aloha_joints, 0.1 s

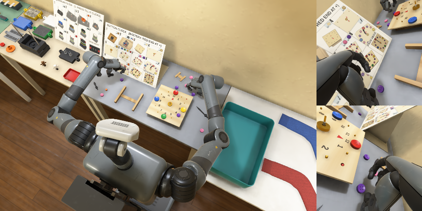R joints 59 24 -49 55 85 -63 -49, 680 -42 33, -1 -1 -100, 23 97 -1, 18, tips 17 22 107, 26 70 109, 6 44 75, -13 40 67. L joints 2 59 7 103 78 -72 -27, 531 431 109, 0 0 -100, -81 58 0, 23, tips 18 -19 108, 26 -74 109, 6 -44 75, -13 -40 66. Torso joints 608. Base. Camera -41 -221 1283, 38 24 -89, 48 -88 -4
[0.037, 1.028, 0.125, 1.805, 1.356, -1.250, -0.480, 0.24, 0.018, -0.019, 0.108, 0.026, -0.074, 0.109, 0.006, -0.044, 0.075, -0.013, -0.040, 0.066, 1.038, 0.424, -0.854, 0.968, 1.491, -1.095, -0.859, 0.19, 0.017, 0.022, 0.107, 0.026, 0.070, 0.109, 0.006, 0.044, 0.075, -0.013, 0.040, 0.067, 0.608, 0.000, 0.000, 0.000]

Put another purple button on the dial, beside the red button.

[0.037, 1.028, 0.125, 1.804, 1.357, -1.251, -0.480, 0.24, 0.018, -0.019, 0.108, 0.026, -0.074, 0.109, 0.006, -0.044, 0.075, -0.013, -0.040, 0.066, 1.047, 0.400, -0.854, 0.919, 1.496, -1.093, -0.908, 0.19, 0.017, 0.022, 0.107, 0.026, 0.070, 0.109, 0.006, 0.044, 0.075, -0.013, 0.040, 0.066, 0.608, 0.000, 0.000, 0.000]
